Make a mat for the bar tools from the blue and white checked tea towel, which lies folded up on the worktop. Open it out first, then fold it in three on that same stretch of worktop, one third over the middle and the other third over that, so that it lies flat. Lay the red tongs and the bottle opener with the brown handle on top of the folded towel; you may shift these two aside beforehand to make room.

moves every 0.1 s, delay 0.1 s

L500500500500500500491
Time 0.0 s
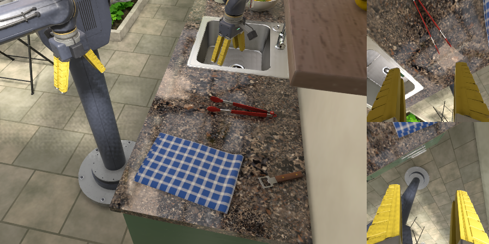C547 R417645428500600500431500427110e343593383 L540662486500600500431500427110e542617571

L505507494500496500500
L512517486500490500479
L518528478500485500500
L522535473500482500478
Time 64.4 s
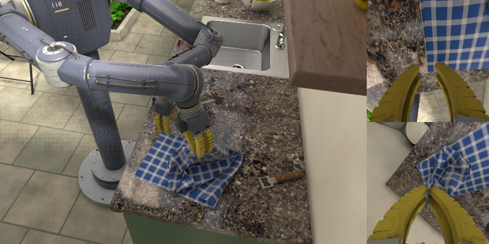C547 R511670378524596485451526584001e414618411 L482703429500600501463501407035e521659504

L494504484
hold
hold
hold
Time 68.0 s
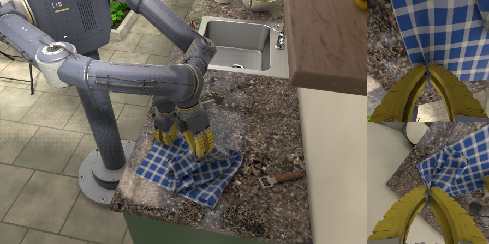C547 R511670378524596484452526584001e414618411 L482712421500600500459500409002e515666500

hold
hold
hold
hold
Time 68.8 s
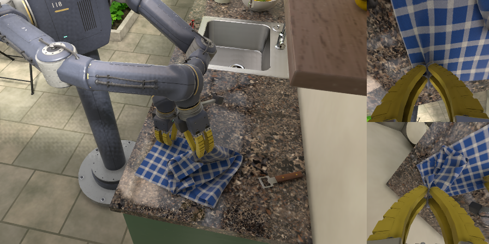C547 R511670378524596484452526584001e414618411 L482711421500600500458500409002e515666500

hold
hold
hold
R500501500
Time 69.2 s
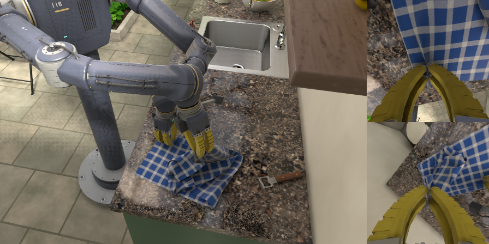C547 R511670378524596484452526584001e414618411 L482711421500600500459500409002e515666500

hold
hold
hold
hold
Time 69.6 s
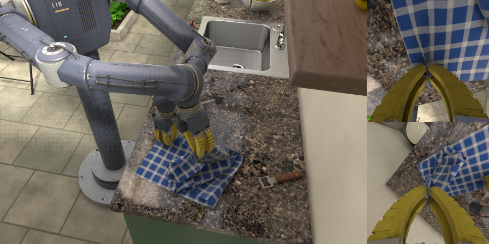C547 R511670378524596484452526584001e414618411 L482711421500600500459500409002e515666500

hold
hold
hold
hold
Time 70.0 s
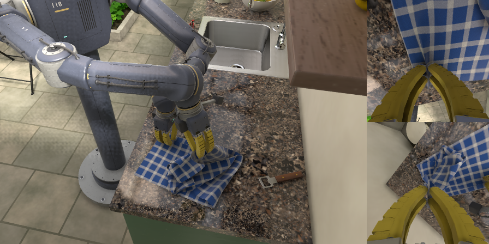C547 R511670378524596484452526584001e414618411 L482711421500600500459500409002e515666500

hold
hold
hold
hold
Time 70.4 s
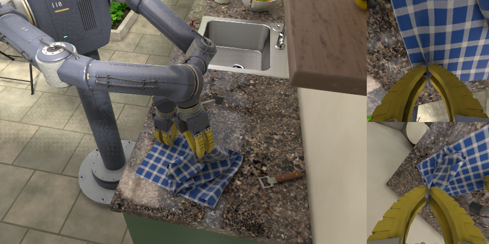C547 R511670378524596484452526584001e414618411 L482711421500600500459500409002e515666500

hold
hold
hold
hold
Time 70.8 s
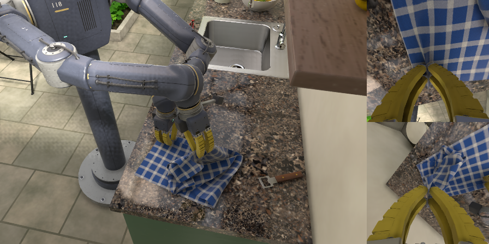C547 R511670378524596484452526584001e414618411 L482711421500600500459500409002e515666500

hold
hold
hold
hold
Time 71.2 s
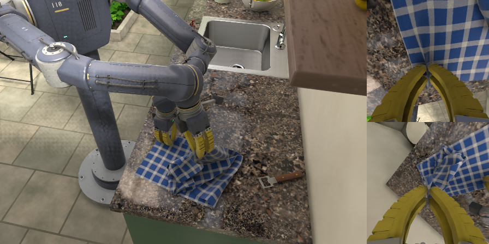C547 R511670378524596484452526584001e414618411 L482711421500600500458500409002e515666500

hold
hold
hold
hold
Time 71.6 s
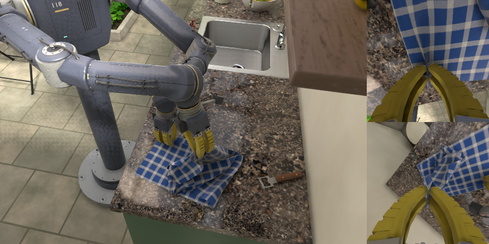C547 R511670378524596484452526584001e414618411 L482711421500600500459500409002e515666500

hold
hold
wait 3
L500499500500500500518
hold
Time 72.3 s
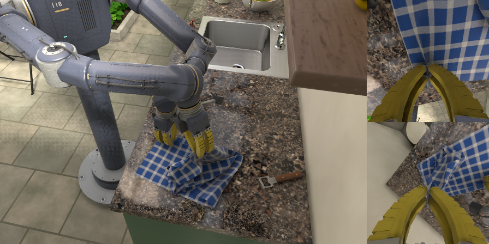C547 R511670378524596484452526584001e414618411 L482711421500600500459500409002e515666500

L500499500
hold
hold
hold
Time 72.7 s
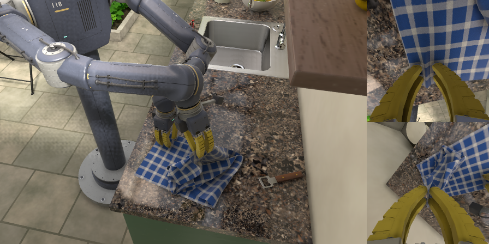C547 R511670378524596484452526584001e414618411 L482711421500600500458500409021e515665500

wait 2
L500500500500500500490
L500500500500500500490
L500500500500500500490
hold
L500500500500500500490
L500500500500500500487
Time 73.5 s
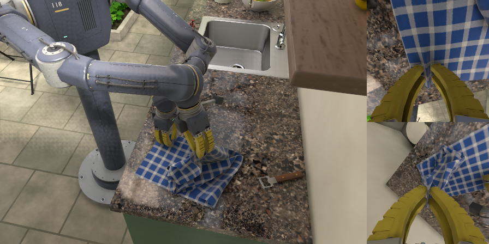C547 R511670378524596484452526584001e414618411 L482711421500600500458500409013e515665500

hold
hold
hold
hold
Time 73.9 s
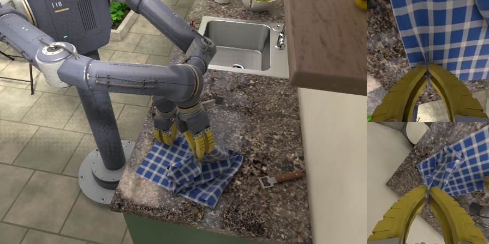C547 R511670378524596484452526584001e414618411 L482711421500600500458500409001e515665500

hold
hold
hold
hold
hold
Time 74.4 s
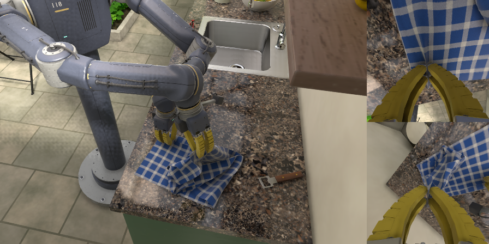C547 R511670378524596484452526584001e414618411 L482711421500600500458500409001e515665500

hold
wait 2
R498498500500499501500 L501492502
R497496501500497502500 L502483505
R495494502500496502500 L503476508
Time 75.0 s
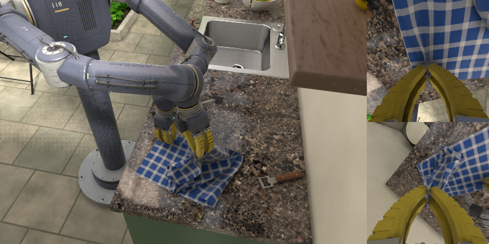C547 R511670378524596485450526583001e414618411 L483709422500600500458500409001e515664500

R494494502501496503500 L505474512500501500500
R493492502501495504500 L507474518500503500500e516482512
R493491503501493504500 L510476526501506500500e518484519
R492491503501493504500 L511478532501508501500e520485525
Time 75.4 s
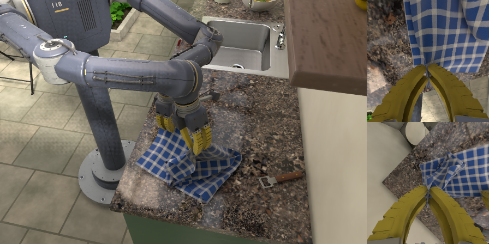C547 R508667379520597487443523579001e413615410 L485698428500600500456500410001e521656503

R491491502501493504500 L512480536500509501500e521486530
R492490503501493504500 L513481538500509500500e520486532
R491490503501493504500 L514481538501509500500e518486532
R492492502501494504500 L512483533501509500500
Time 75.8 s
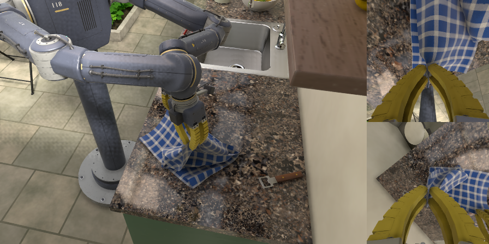C547 R504663380516598490434518573001e412611410 L490689444500600499444499417001e530650516

R494493501501495503500 L509487527501507500500
R496496501500497502500 L505493516
R498499500500499501500
hold
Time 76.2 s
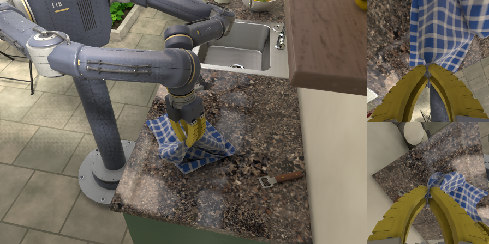C547 R502660380513599491429516569001e412609410 L493684454501600499438500422001e535646526

hold
hold
L500500500
hold
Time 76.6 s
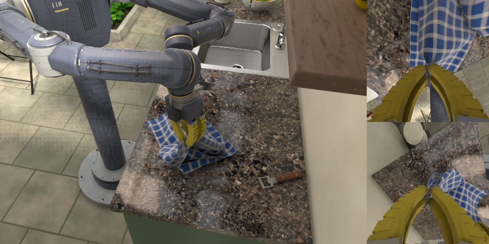C547 R502661380513599492429515569001e412609410 L493684453500600500438500422001e535646526

hold
hold
hold
hold
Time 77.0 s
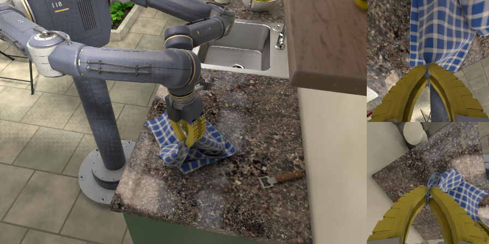C547 R502661380513599492429515569001e412609410 L493684453500600500438500422001e535645526

hold
hold
hold
hold
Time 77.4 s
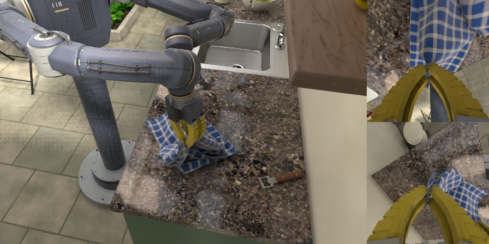C547 R502661380513599492429515569001e412609410 L493684453500600500438500422001e535645526

hold
hold
hold
L500500500
